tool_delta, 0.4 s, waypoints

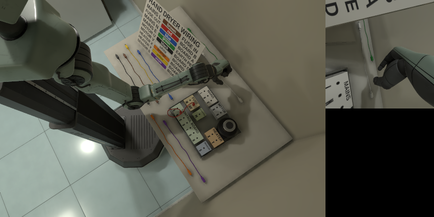R 229 1062 463, 45 86 -24, 42 3 91, 14, tips 20 33 148, 20 79 150, 8 52 89, -14 49 80. Base. Camera 2045, -8 96 28, 100 8 0

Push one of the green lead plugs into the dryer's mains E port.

R511581532478478475501t500500500i500500500m500500500r500500500 B500500500
